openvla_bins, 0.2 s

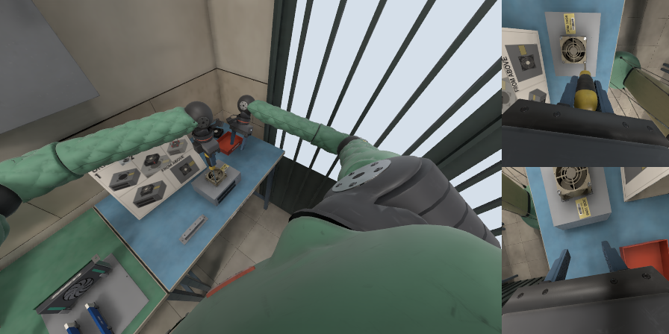R -72 -117 886, -25 84 48, -81 -45 37, 60. L -165 -27 686, 0 64 77, 67 57 -47, 29. Base. Head -38 50. Camera 773, 0 -64 -77

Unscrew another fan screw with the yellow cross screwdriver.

128 128 128 128 128 128 138 129 128 127 128 179 190 0 128 128 128 128 128
